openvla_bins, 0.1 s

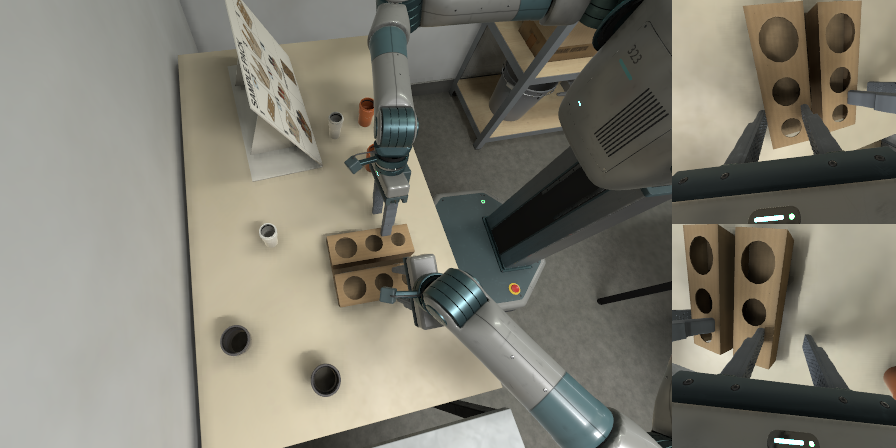R 112 -10 819, 0 66 75, -20 -73 65, 62. L 146 135 753, -12 10 99, -16 -98 8, 55. Camera 779, 6 -39 -92

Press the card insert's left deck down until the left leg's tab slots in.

128 128 128 128 128 128 125 128 127 129 128 128 128 107
